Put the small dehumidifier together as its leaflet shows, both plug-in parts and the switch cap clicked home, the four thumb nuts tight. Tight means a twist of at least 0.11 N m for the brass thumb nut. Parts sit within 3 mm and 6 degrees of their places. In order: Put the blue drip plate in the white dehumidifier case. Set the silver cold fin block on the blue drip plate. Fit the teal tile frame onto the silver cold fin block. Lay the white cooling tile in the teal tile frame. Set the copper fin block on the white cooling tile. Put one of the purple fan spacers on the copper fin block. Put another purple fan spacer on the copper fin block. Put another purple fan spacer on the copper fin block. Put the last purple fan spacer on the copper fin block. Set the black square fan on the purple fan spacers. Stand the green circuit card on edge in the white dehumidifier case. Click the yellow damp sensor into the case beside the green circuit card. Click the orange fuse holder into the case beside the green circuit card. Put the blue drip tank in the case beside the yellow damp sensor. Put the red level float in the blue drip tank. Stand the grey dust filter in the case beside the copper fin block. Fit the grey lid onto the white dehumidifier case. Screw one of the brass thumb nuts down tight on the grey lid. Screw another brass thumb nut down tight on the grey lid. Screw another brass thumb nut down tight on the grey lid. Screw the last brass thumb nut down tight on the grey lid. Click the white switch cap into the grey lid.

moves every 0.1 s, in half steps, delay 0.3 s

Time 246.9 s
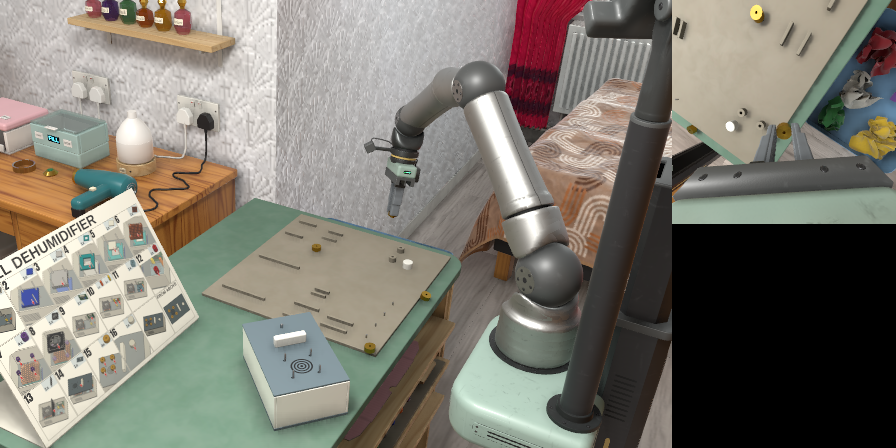C528 R540711657488597478483519597021e571610596

R488474458505470505500
R482470431509456509500
R477476412510444512500
R477480399511440510500
R477488395509440509500
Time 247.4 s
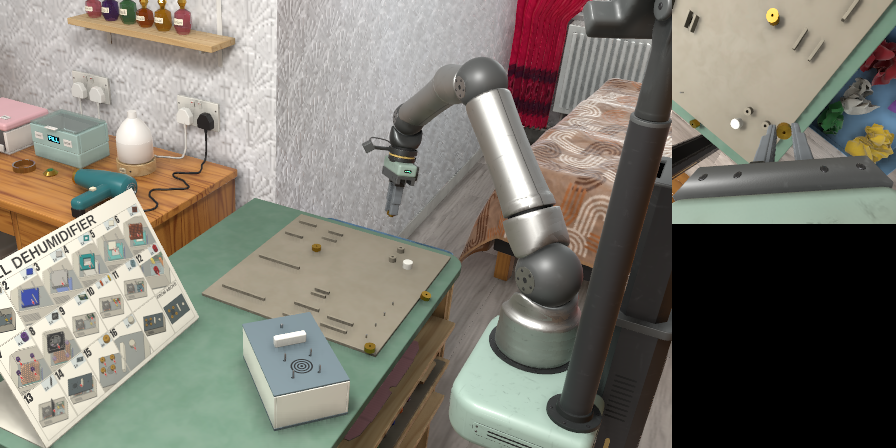C528 R539708652488597479472517595021e571606592

R477490395509442509500
R477490397509440509500
R477492399509440507500
R476494401509440507500
R476492403509440507500
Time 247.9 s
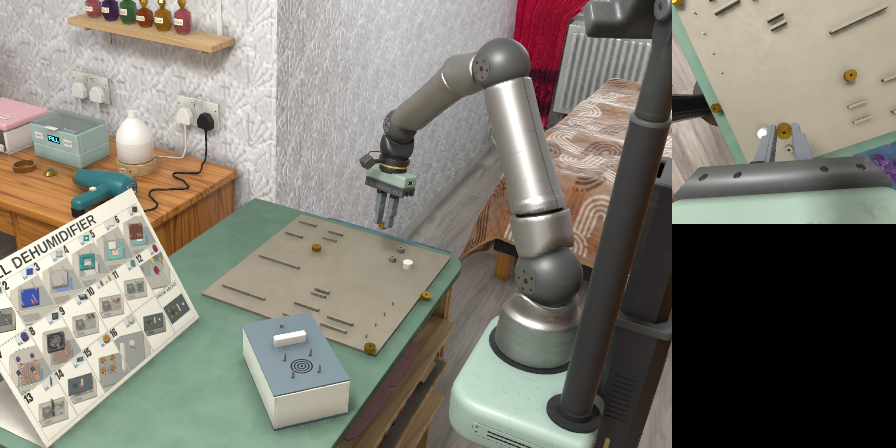C528 R532704625489598483425503566021e576593575

R474490403507440507500
R472490403507440507500
R471490400507440507500
R467492400507440505500
R464492402507440505500
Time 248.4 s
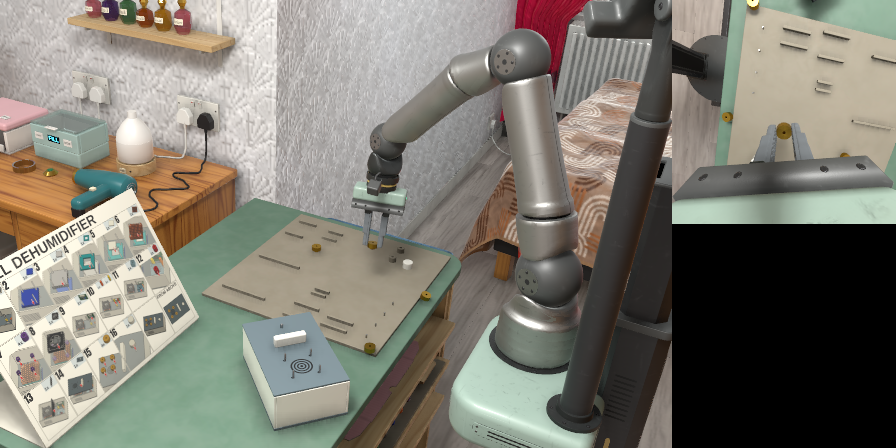C528 R525702597491599486401493513021e580586560

R466492404507440505500
R470492402507440505500
R470494402506440503500
R473494401506440503500
R477492399506440503500
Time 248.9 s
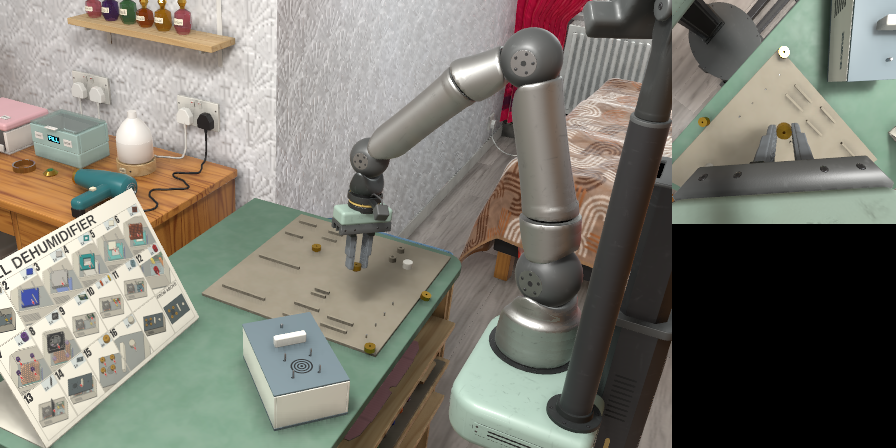C528 R516700570493599489411489455021e581583549

R481490396506438503500
R483490398506440501500
R485490399504440501500
R485492397504440501500
R483494396504440501500
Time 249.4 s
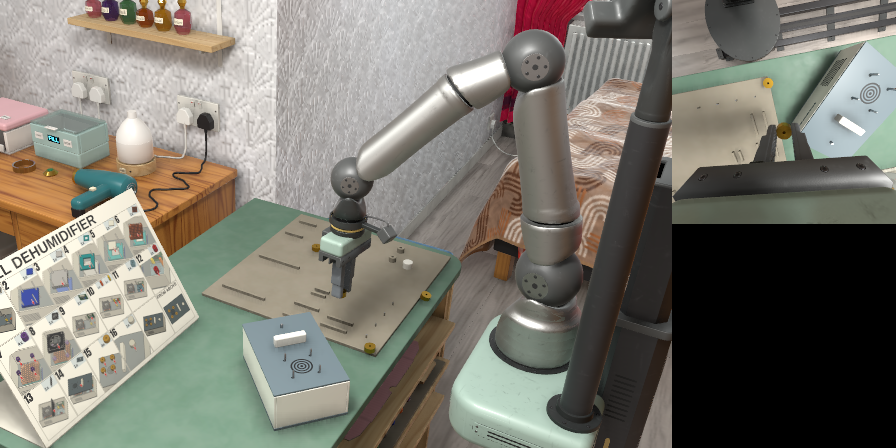C528 R509697542496600493452492413021e580582542

R483498398504442499500
R483502409504446499500
R486506431502458500500
R490510456500474500500
R495510477500486500500e481506493
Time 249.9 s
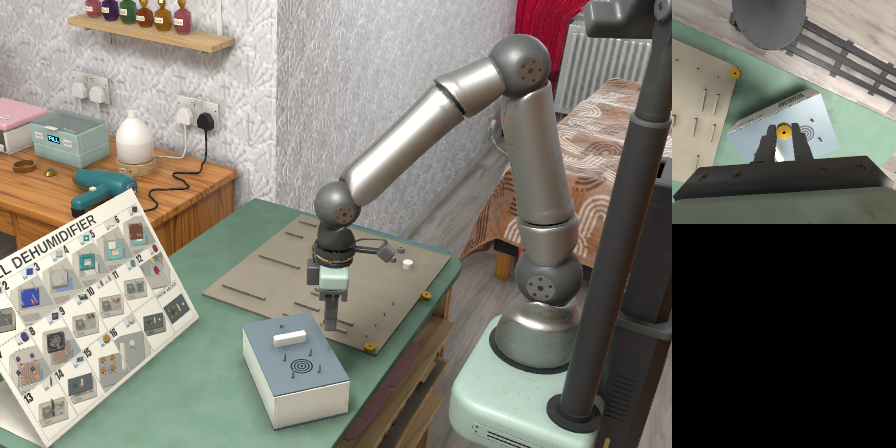C528 R505696514499600497508497400021e572584540

R498508490500492500500e491502493
hold
R500502500
R500500500500500500500
hold
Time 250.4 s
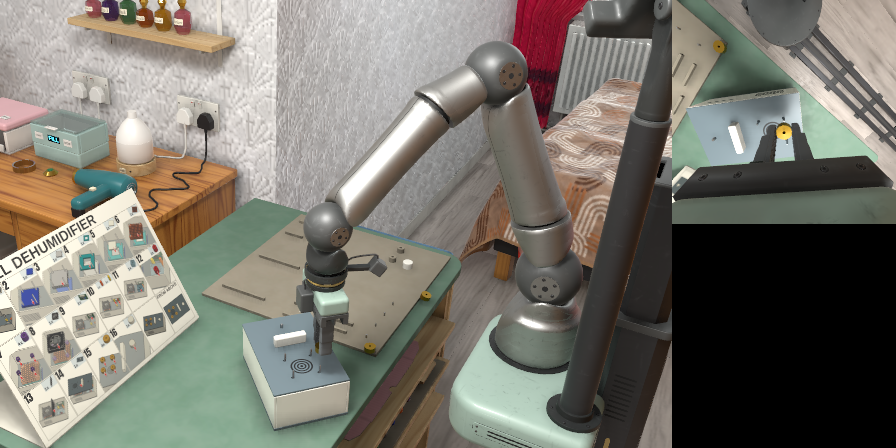C528 R502698503500600498532498405021e565586538

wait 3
R500518502
R498532502
R498530502
R500520500
R502514500
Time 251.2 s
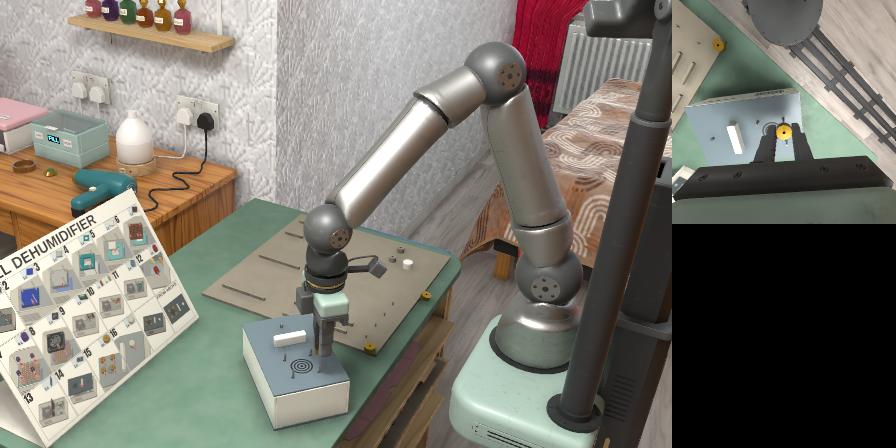C528 R502700503500600498532498405021e564587539

R500512500
R500512500
R500514500
R500516500
R500516500
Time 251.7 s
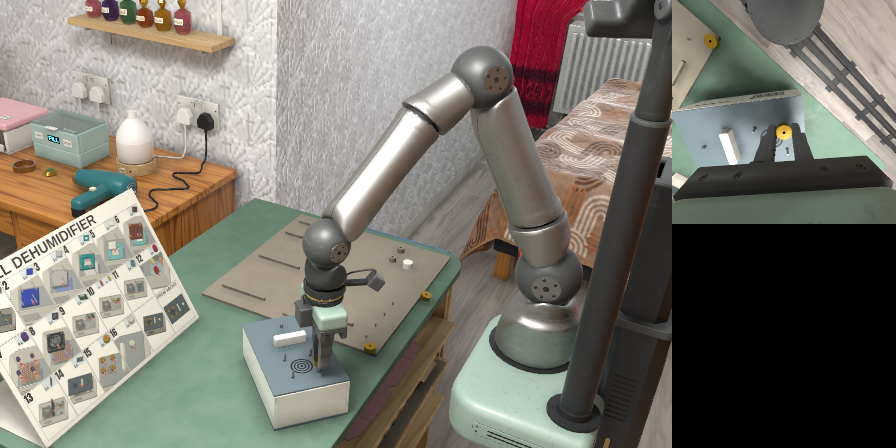C528 R502705503500600498532498405021e560589539

R500510500
R500508500500508500500
R500508500500546500500
R500508502500586500500
R500508502500604500500
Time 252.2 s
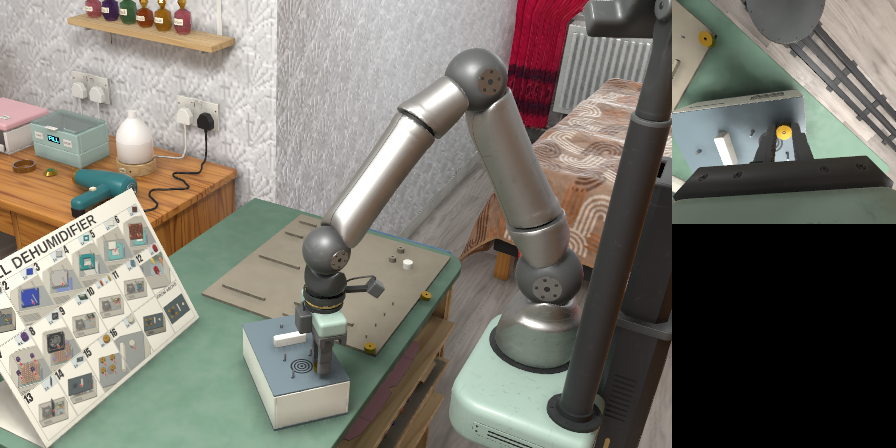C528 R502708503500600498532498405021e558590539

R500506502500608498500
R500506502500608498500
R500506502502608500500
R499506504502608500500
R501506504500610500500
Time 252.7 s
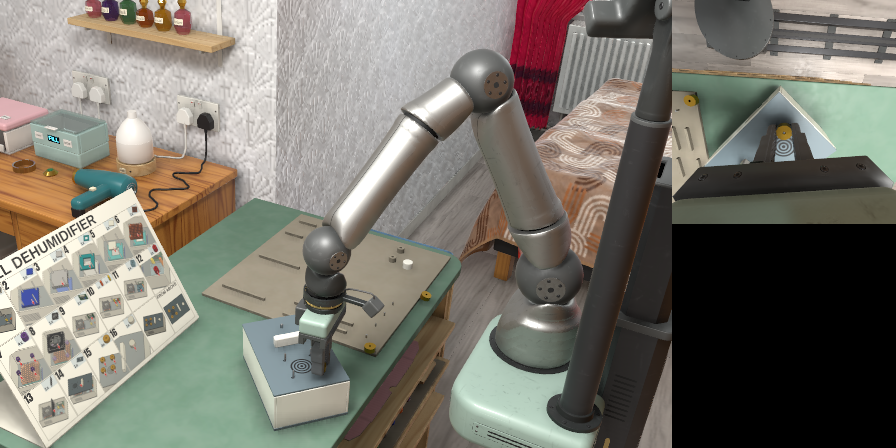C528 R502708502499600498459498409021e559589534

R501506504500610498500
R501506504500608498500
R501506504500608498500
R503506505500608498500
R503504505502608498500
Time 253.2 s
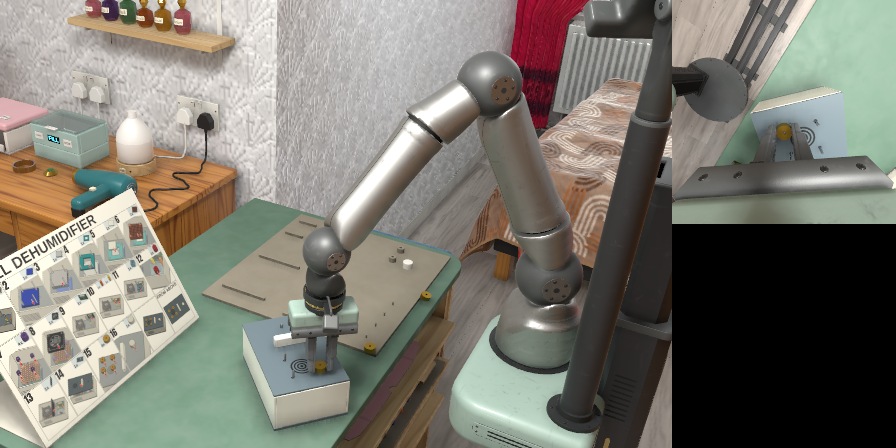C528 R501708501498600499401498488021e561588528

R503504505502608498500
R504504503500608498500e506502475
R504504503500608498500
R506504503500610498500
R506504503500610498500
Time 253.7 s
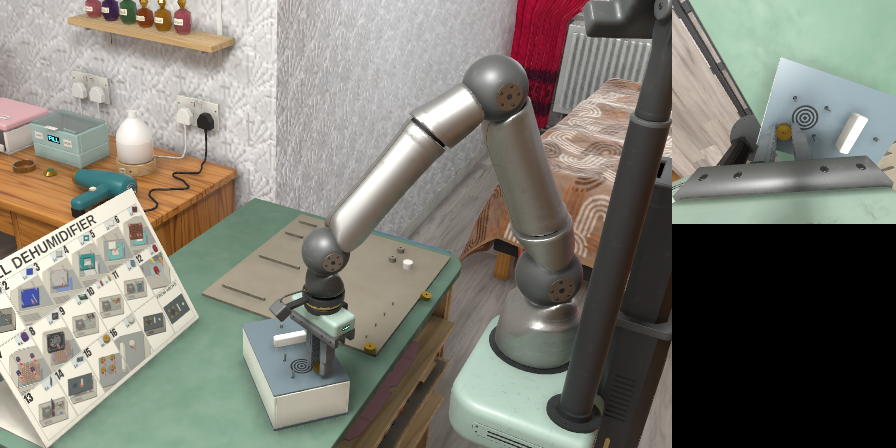C528 R500708502498600501439498579021e563587523

R506504503500608498500
R506504503500608498500
R506504501498608498500
R506504501498608498500
R506504501500608498500
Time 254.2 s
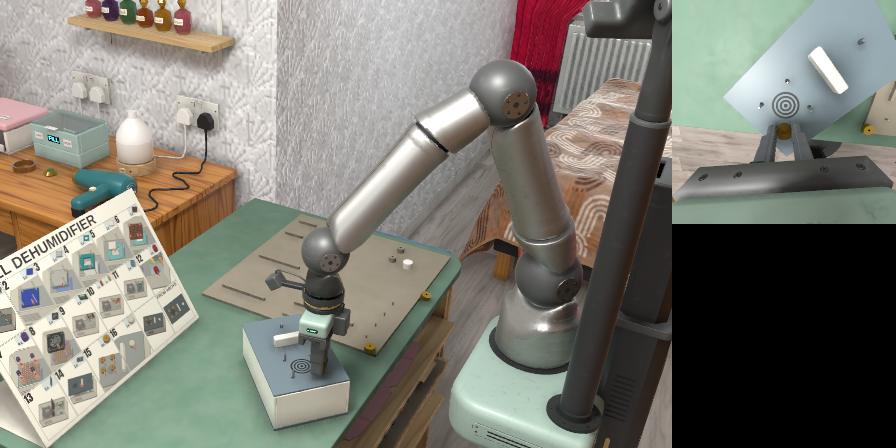C528 R500708503500600502536499593021e564588517

R504504501500608498500
R504504501500608498500e504504470
R504504501500608498500
R504504501500610500500
R502504500500610500500
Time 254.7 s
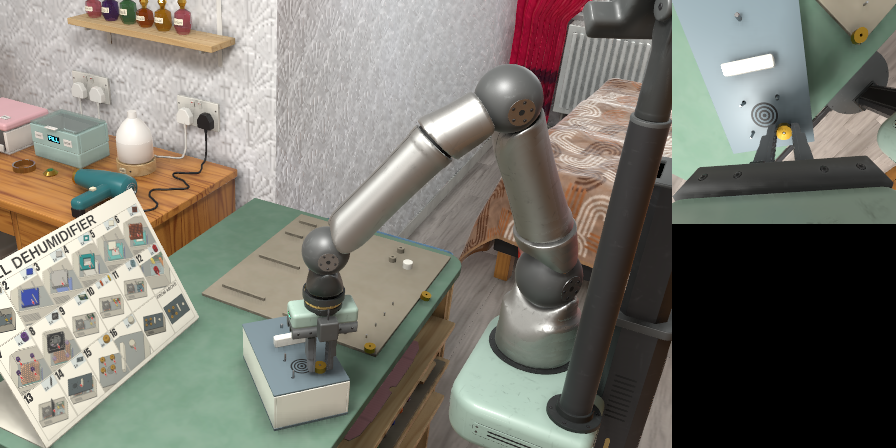C528 R501709504501600500599499517021e566588512

R502506500500608498500
R502506500500608498500
R502506500500608500500e506512460
R502506502500600500500e511520441
R502506502500562500500
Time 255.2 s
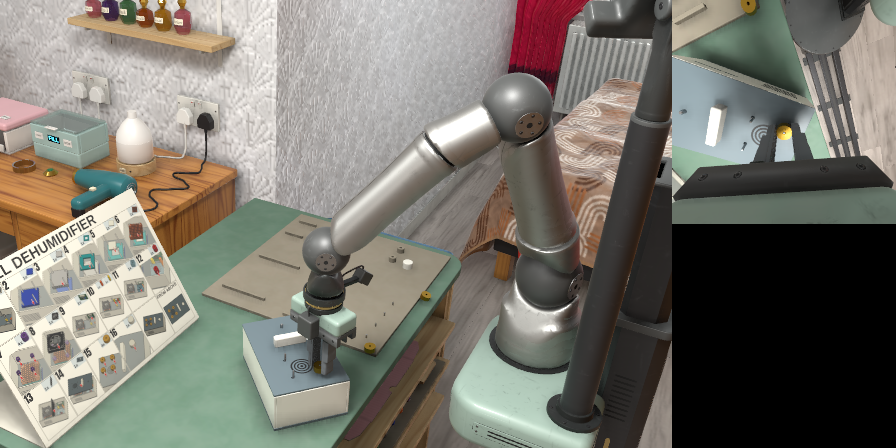C528 R502709503501600499565498424021e567589505

R500506502502522498500
hold
hold
R500506502500500500514
R500506502500500500508
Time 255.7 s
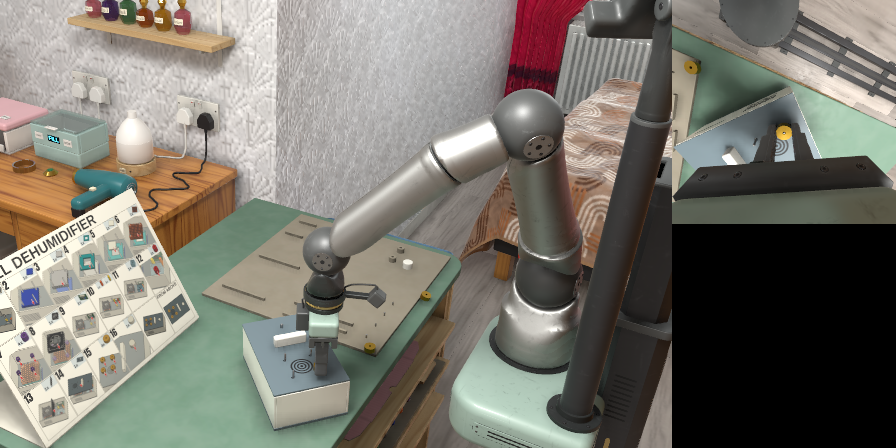C528 R502709503500600498502498400021e570592496

R500502502500494500500e501502492
R500498500500458500500e503500494
R500498498500418500500
R500500500500400500500
R500500500500398500500
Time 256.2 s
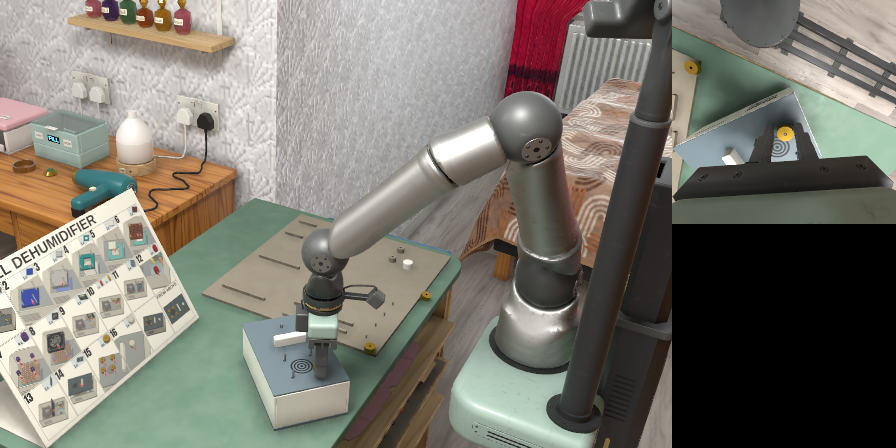C528 R502709503500600498504498400029e569592495

R500500500500398500500
R500500500500398500500
R500500500500398500500
R500500500500400500500
R502500500498400500500
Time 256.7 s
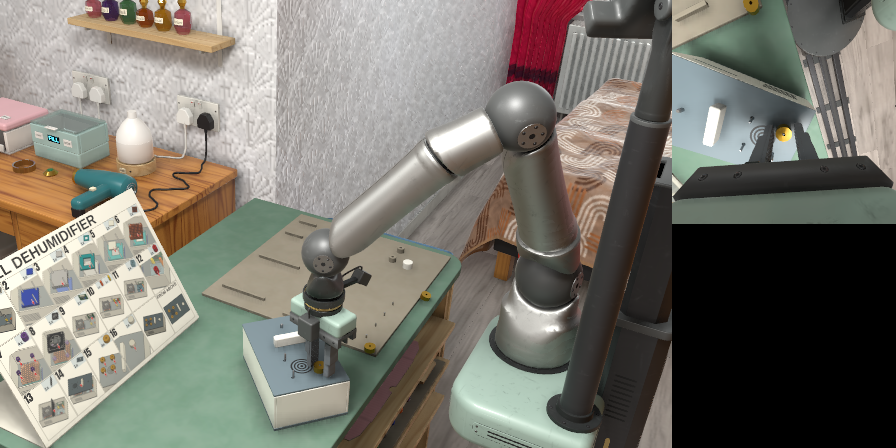C528 R502709503501600499581498441029e568590502

R500498500498398500500
R500498500500398500500
R500500500500398500500
R500500500500400500500
R500500500500400500500
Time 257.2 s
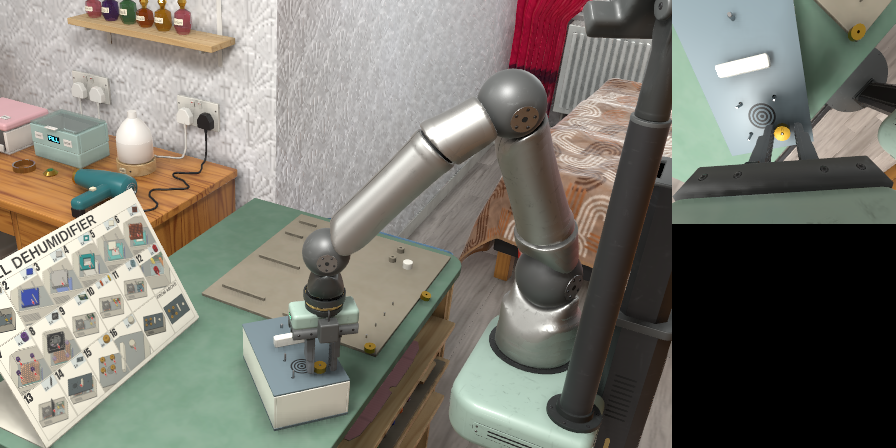C528 R501709504501600500594499534029e566588510

R500500500500398500500
R500500500500398500500
R500500500500400500500
R500500500500398500500
R500500500500398500500
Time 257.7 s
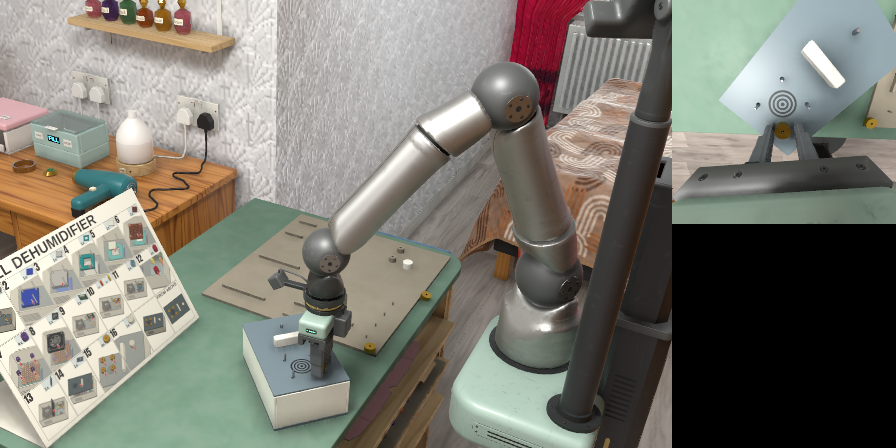C528 R501709503500600501524499597029e564588516

R500500500500398500500
R500500500500398500500e497500510
R500500500500400500500
R500500500500400500500
R500500502500398500500
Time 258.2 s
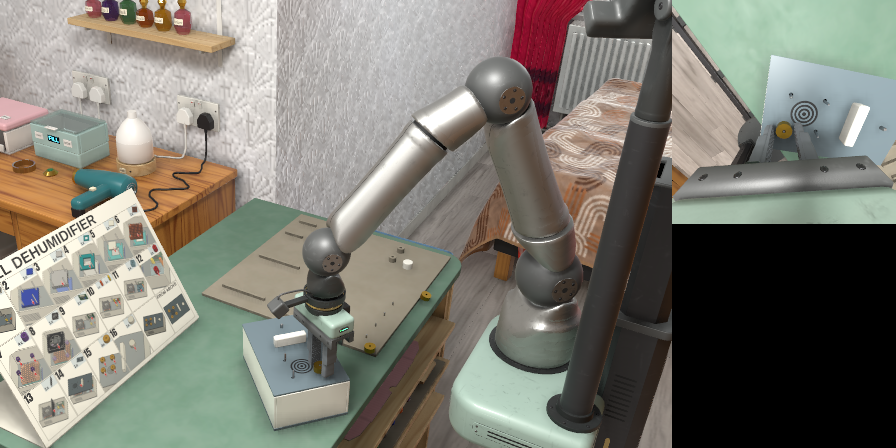C528 R501709502499600501432499574029e563587521

R500500500500398500500
R500500500500398500500
R500500500500398500500
R500500500500398500500
R500500500500398502500
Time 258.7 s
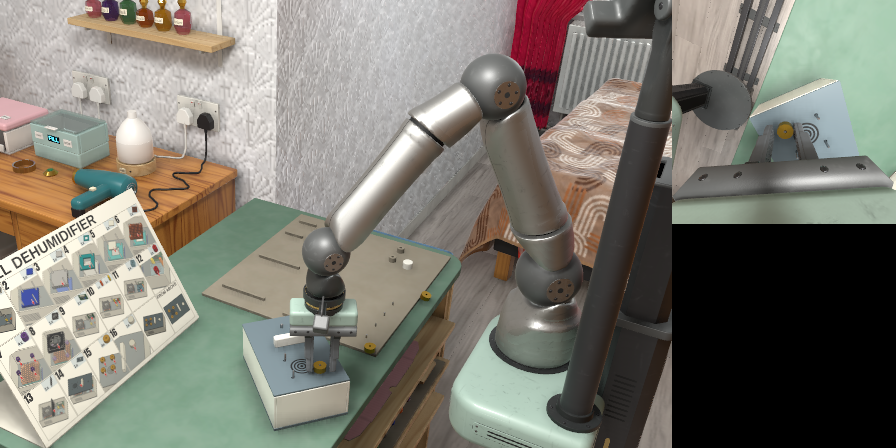C528 R502709502499600500401499485029e562588525

R500500500500400502500
R500500500500400500500
R500502500500398500500e492504515
R500502500500398500500
R500500498500406500500e487508530
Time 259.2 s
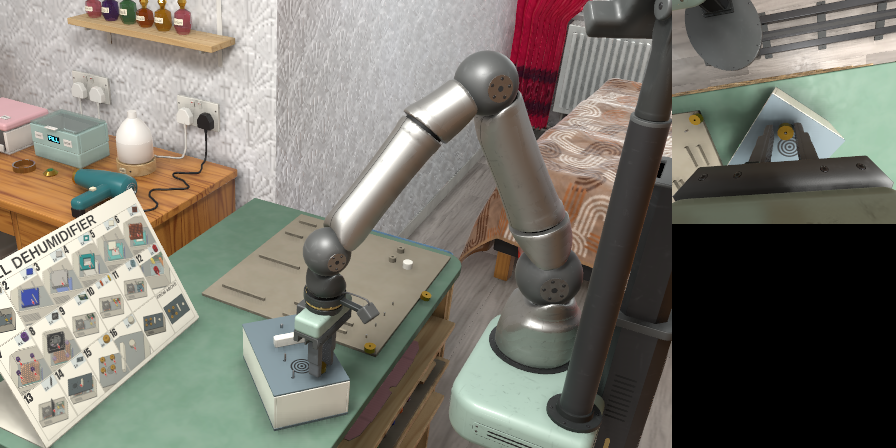C528 R502709503499600499458498409029e560588531

R498500500500442500500
hold
hold
hold
R502500500500500500484
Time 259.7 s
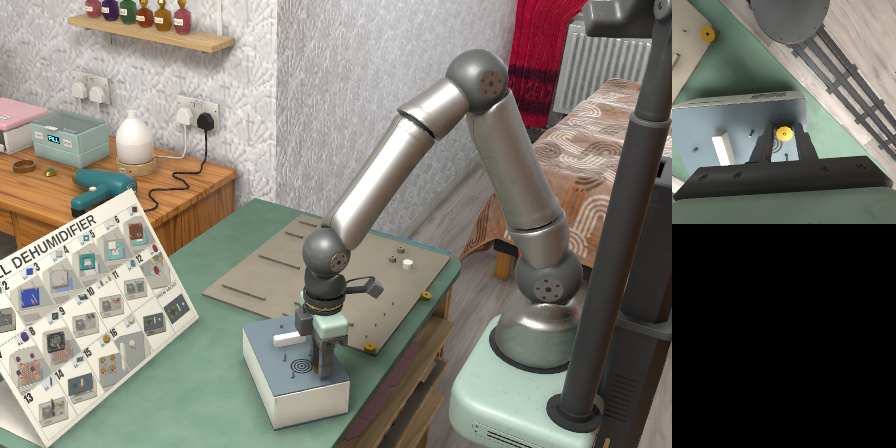C528 R502709503500600499539499408029e558589537

hold
hold
hold
hold
R500500500
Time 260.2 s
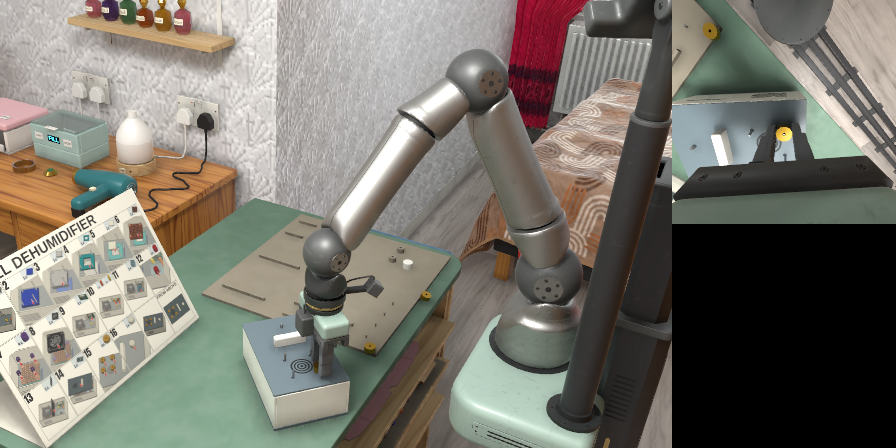C528 R502709503500600499540499408022e558589537

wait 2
R500500500500544500500
R500500500500588500500
R500500502500602500500
R498500502500602500500
R498500502500600500500
R497500504500602500500
R499500504500602500500
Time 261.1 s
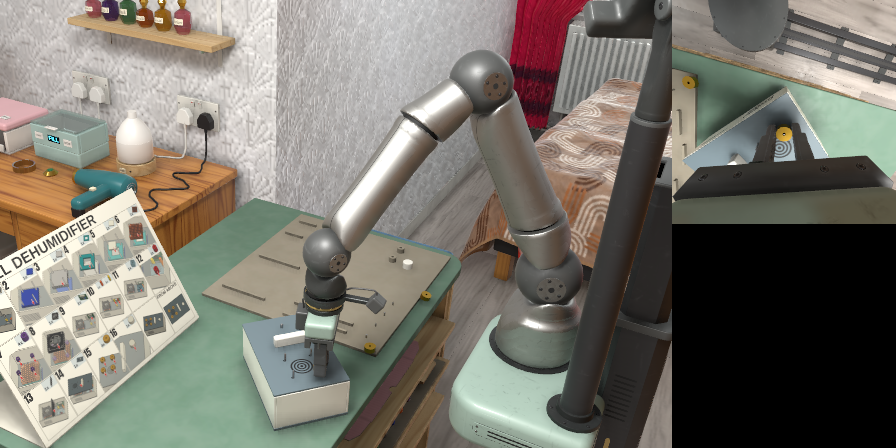C528 R502709502499600498479498402022e559589534

R499500504500602500500
R501500506502602500500
R501500506502602500500
R501500506502602498500
R503500507500602498500
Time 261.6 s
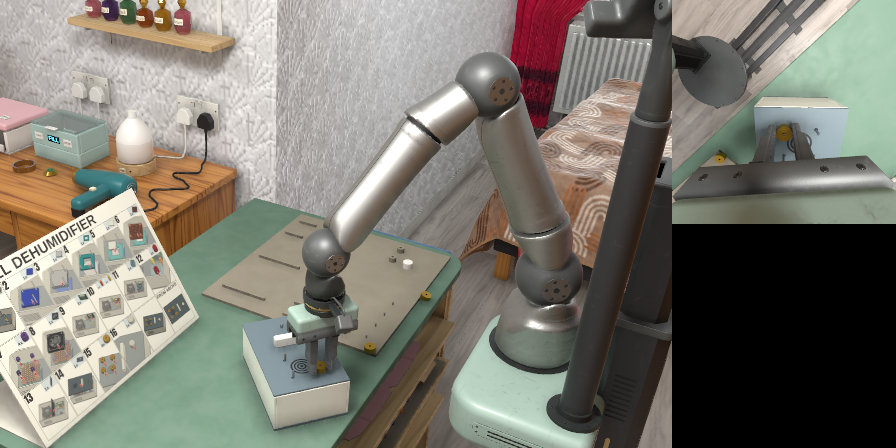C528 R501709501498600499407498463022e560588528

R503500507500602498500
R503500507502602498500
R503500505502602498500
R502500500500602500500
R500500502500602500500
